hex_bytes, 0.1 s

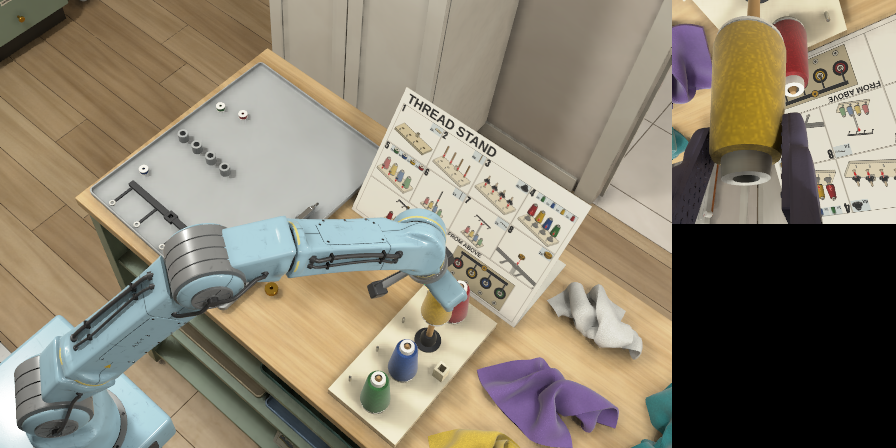R 195 1236 675, 26 95 17, -56 0 83, 43. Base. Camera 1464, 2 84 54, 100 -2 0

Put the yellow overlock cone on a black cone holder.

8277F78937EB7ED8098A6800800800
